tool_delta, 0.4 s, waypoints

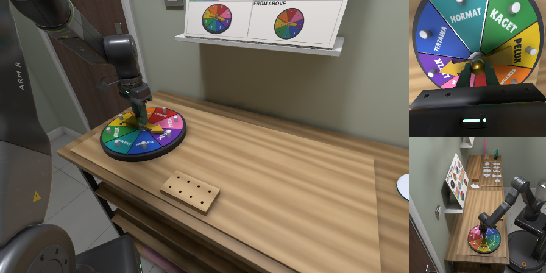R -235 369 602, 0 100 0, -77 0 64, 27. Base. Camera 444, -3 61 79, 100 5 0

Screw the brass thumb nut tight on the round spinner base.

R500501500500500598473
